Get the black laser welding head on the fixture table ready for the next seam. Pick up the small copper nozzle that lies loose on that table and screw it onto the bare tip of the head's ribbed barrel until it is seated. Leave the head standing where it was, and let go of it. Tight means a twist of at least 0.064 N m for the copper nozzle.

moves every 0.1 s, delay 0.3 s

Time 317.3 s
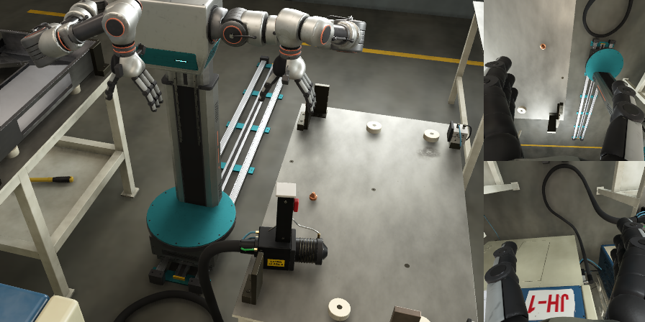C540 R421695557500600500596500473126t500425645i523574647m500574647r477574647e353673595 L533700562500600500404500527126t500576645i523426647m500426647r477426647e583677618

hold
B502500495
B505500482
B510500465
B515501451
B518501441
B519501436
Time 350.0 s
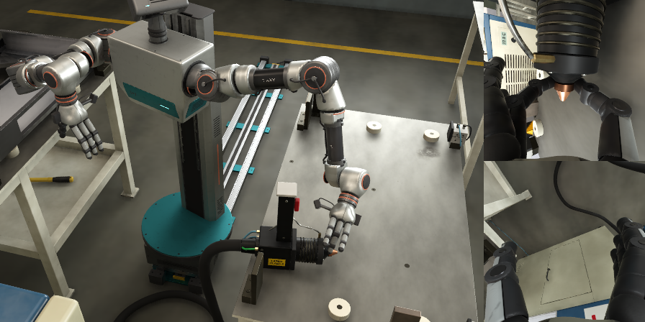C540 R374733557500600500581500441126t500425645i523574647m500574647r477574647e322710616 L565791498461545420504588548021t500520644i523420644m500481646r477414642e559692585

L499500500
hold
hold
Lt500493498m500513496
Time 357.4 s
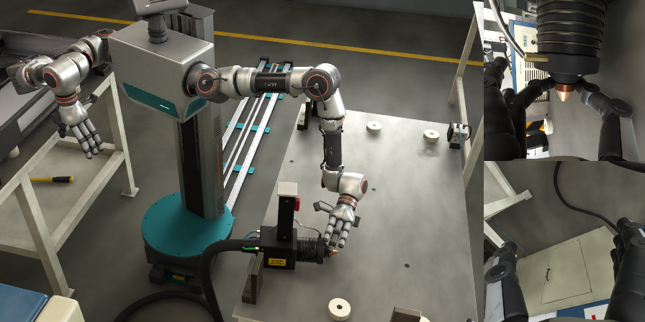C540 R374734557500600500581500441126t500425645i523574647m500574647r477574647e322710616 L565791498460532414503594533021t500521644i523422645m500482645r477422645e561698585

Lt500490497m500518493
L500500500501500500500t500496499m500508498
L500500499505500499500t500501500m500499500
L500499499511500499500t500501500
L500498499519500499500t500502500m500499500
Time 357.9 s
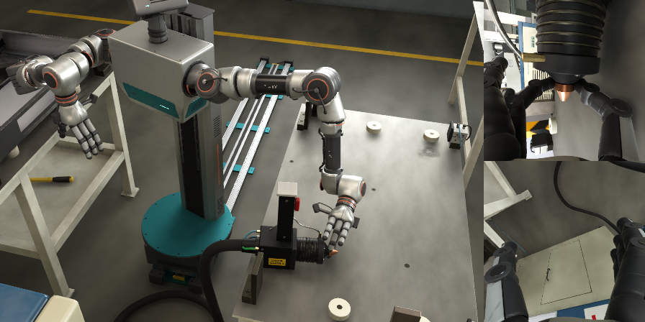C540 R374734557500600500581500441126t500425645i523574647m500574647r477574647e322710616 L565791498460527412503596529021t500521644i523422645m500482645r477422645e561701584

L501497498527500498500t500502500m500499500
L501496498532500497500t500504500m500497500
L502495497533500497500t500503500
L501496495532501497500i500490495m500497500r500490495
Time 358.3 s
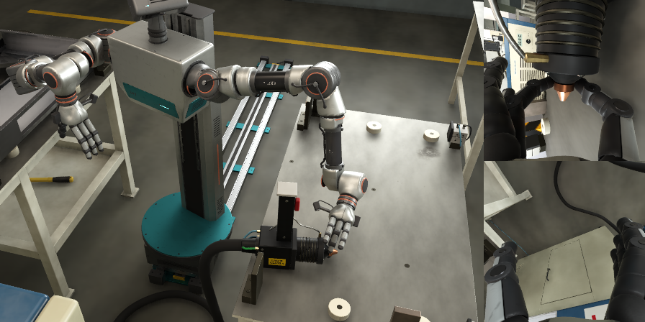C540 R374734557500600500581500441126t500425645i523574647m500574647r477574647e322710616 L565791498461543418503589545025t500523644i523422645m500480646r477422645e560695585

L500498495533501497500t500502500i500486492m500497500r500486492
L500499496533500498500i500486492r500486492
L499500496533500498500t500498501i500483488m500501501r500482488
L499501496533500498500t500496500m500503501
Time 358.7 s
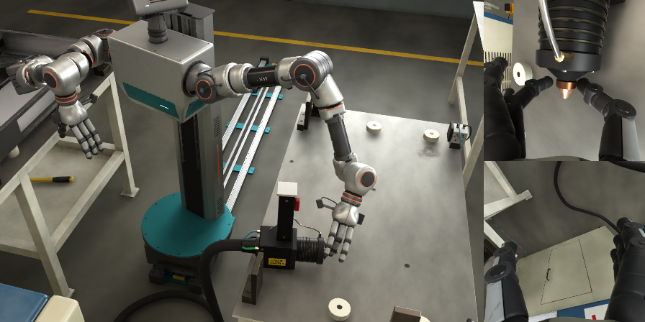C540 R374734557500600500581500441126t500425645i523574647m500574647r477574647e322710616 L566790497464578449508557582031t500526645i523420644m500477646r477421644e549683573

L500501497531499498500t500495500
L501500497523499498500t500501500m500505500
L500500498514500499500t500501500m500505500
L500499500507500500500m500505500
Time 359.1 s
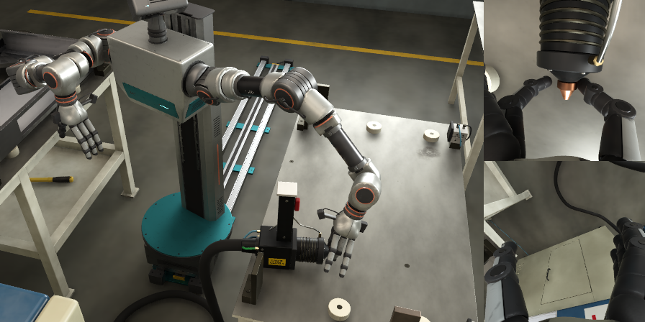C540 R374734557500600500581500441126t500425645i523574647m500574647r477574647e322710616 L565790496468594493509510599032t500526645i523401632m500476647r477399631e536690553

Lm500505500
Lm500505500
L500500500499500500500t500497499m500503499r500499499
Lt500491497i500503503m500511495r500501500
